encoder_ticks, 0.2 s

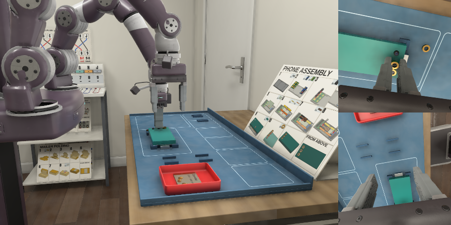R joints -5 8 25 103 0 44 -84, 413 -161 162, 1 0 -100, -100 1 -1, 70. L joints -21 22 33 94 0 31 20, 414 55 52, 0 0 -100, 1 100 0, 15. Torso joints 660. Base. Camera 274 -927 324, 18 96 -22, 98 -18 -1
1995,2140,2328,3220,2046,2548,1087,70,1811,2302,2424,3119,2046,2398,2279,15,660,0,0,2048

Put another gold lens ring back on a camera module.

1995,2140,2328,3220,2046,2548,1087,70,1811,2306,2424,3115,2046,2398,2279,9,660,0,0,2048
